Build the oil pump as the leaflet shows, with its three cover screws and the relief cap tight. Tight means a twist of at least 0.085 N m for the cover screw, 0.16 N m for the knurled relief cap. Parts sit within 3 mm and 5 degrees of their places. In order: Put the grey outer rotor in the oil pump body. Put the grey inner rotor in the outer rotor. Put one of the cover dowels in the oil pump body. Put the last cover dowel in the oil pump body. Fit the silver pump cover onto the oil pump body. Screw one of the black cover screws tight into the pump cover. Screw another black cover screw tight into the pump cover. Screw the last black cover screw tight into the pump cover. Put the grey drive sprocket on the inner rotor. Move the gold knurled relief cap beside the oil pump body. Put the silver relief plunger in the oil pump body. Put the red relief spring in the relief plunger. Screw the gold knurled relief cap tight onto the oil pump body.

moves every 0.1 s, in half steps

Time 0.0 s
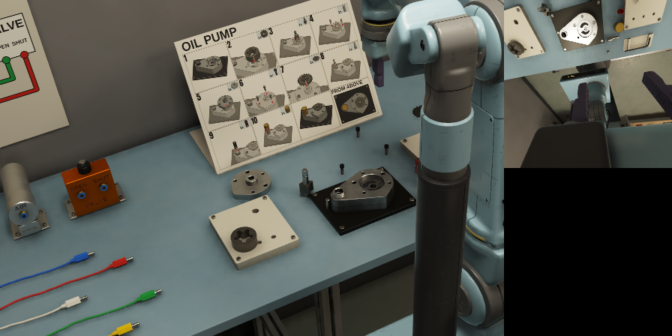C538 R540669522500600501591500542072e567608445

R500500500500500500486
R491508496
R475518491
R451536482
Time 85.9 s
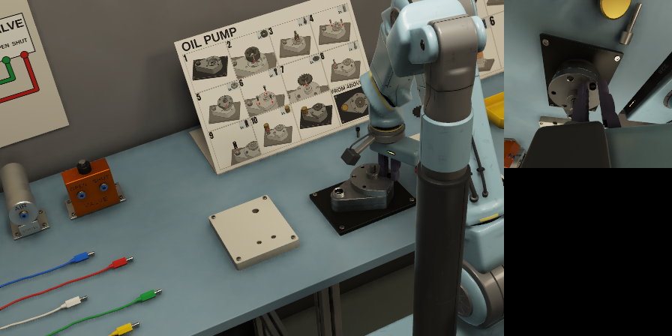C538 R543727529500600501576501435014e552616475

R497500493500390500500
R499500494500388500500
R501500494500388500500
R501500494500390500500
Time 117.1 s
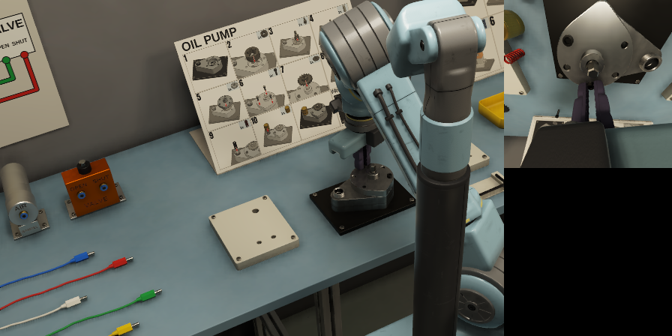C538 R533726539500600500424501435009e527624476

hold
R500502502500500500500
hold
R500502502500498500510
R500502502500498500507
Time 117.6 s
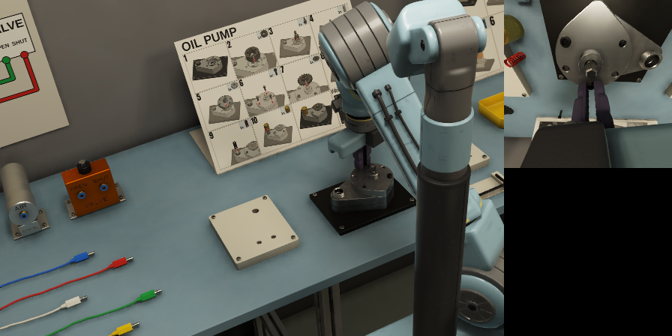C538 R533727539500600501423501436009e526624476

hold
hold
hold
R502500502500468500500
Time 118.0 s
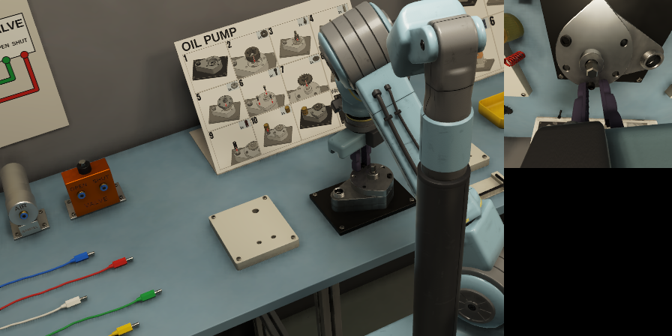C538 R533727539500600500426501433016e526624476

R501500506500422500500
R498500508500394500500
R493500505500384500500
R492498500500382500500
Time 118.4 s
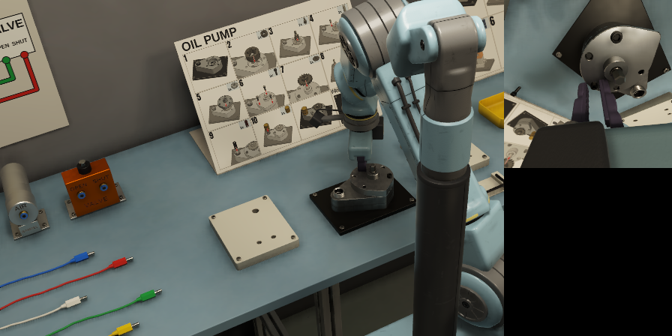C538 R532727540500600501497501400016e534622479

R492500498500382500500
R493500496498386500500
R493500495498384500500
R495500495500382500500
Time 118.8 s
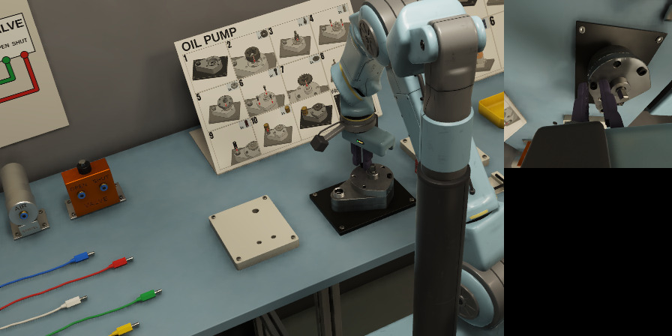C538 R531727539500600500568500427016e541620481

R497500493500386500500
R498500491500384500500
R498500491500386500500
R502500492500388500500
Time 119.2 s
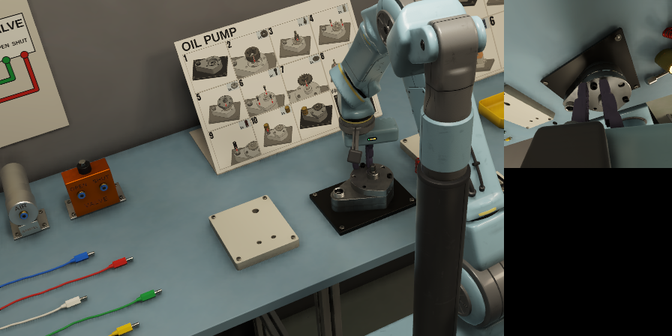C538 R530727538500600501600500507016e547619482

R504500493500388500500
R504498493500388500500
R505498495500390500500
R507500495500390500500
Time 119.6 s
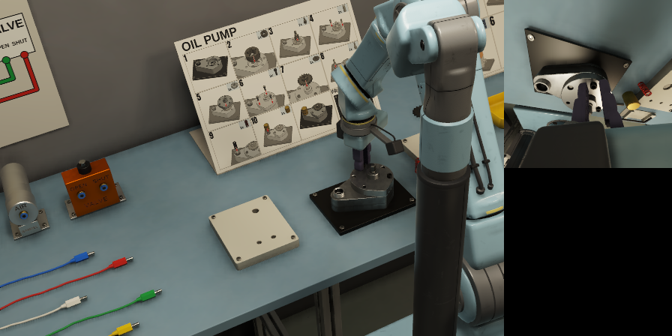C538 R531727536500600501551499586016e553618483

R507502497500390500500
R507500497500390500500
R508500500500390500500
R508500502500392500500
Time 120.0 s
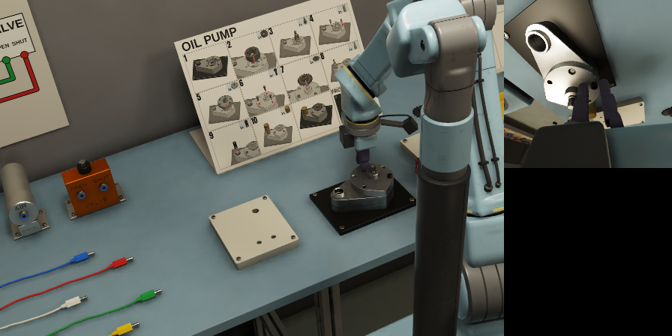C538 R532727536500600501479499598016e559618485

R507500504500388500500
R505500505500400500484
R501500506500442500500
R495500505500494500500
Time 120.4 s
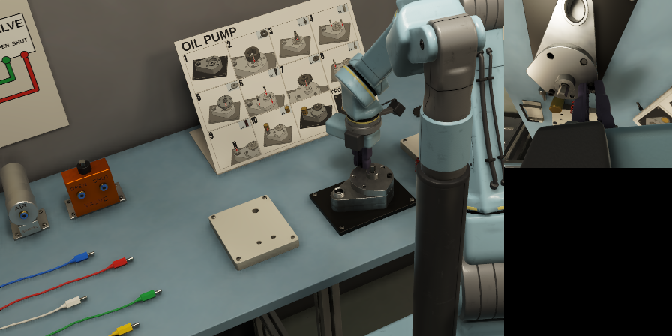C538 R533727537500600501423499563009e564619487

R498500498500550500500
R496500497500592500500
R496500497500608500500
R496500497500612500500
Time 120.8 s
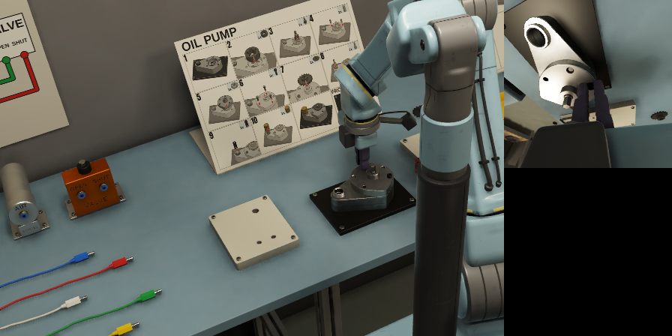C538 R532727537500600501480499598008e560619486

R496500499500612500500
R496500499500610500500
R496500499500610500500
R496500501500610500500
